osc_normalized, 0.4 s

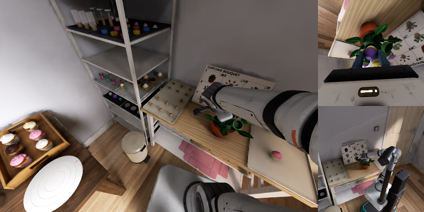R 405 -4 226, 42 -43 -80, 84 53 15, 42. Base. Camera -2 177 641, 64 23 -74, 34 -94 0

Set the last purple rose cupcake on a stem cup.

[0.017, -0.016, -0.035, 0.007, 0.002, 0.000, 0.41, 0.000, 0.000, 0.000]
